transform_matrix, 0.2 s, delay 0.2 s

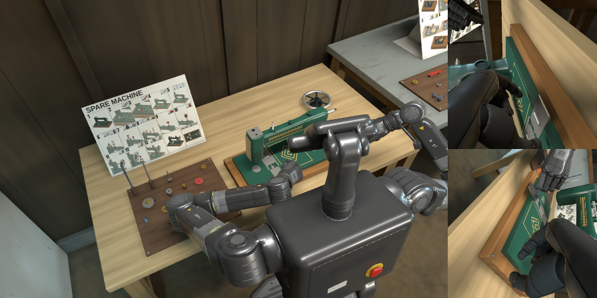R 364 -364 107, 50 3 -86, -5 100 0, 10, tips 15 29 124, 15 64 125, 6 43 75, -10 40 66, -22 39 59. L 379 -72 65, 75 4 -66, -6 100 0, 45, tips 15 -7 124, 15 -90 125, 6 -44 74, -10 -40 66, -21 -39 59. Base. Camera -245 318 1036, 64 -18 -75, -36 -93 -8
right matrix: -0.864 -0.049 0.502 0.364 -0.040 0.999 0.029 -0.364 -0.503 0.005 -0.864 0.107; gripper: 0.010; thumb: 0.015 0.029 0.124; index: 0.015 0.064 0.125; middle: 0.006 0.043 0.075; ring: -0.010 0.040 0.066; little: -0.022 0.039 0.059
left matrix: -0.658 -0.060 0.750 0.379 -0.041 0.998 0.044 -0.072 -0.752 -0.002 -0.659 0.065; gripper: 0.045; thumb: 0.015 -0.007 0.124; index: 0.015 -0.090 0.125; middle: 0.006 -0.044 0.074; ring: -0.010 -0.040 0.066; little: -0.021 -0.039 0.059
base: 0.000 0.000 0.000

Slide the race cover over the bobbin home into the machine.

right matrix: -0.864 -0.049 0.502 0.364 -0.040 0.999 0.029 -0.365 -0.503 0.005 -0.864 0.107; thumb: 0.015 0.030 0.124; index: 0.015 0.065 0.126; ring: -0.010 0.040 0.065
left matrix: -0.575 -0.060 0.816 0.378 -0.034 0.998 0.050 -0.071 -0.817 0.000 -0.576 0.060; gripper: 0.035; thumb: 0.015 -0.014 0.124; index: 0.015 -0.082 0.125; middle: 0.006 -0.044 0.075
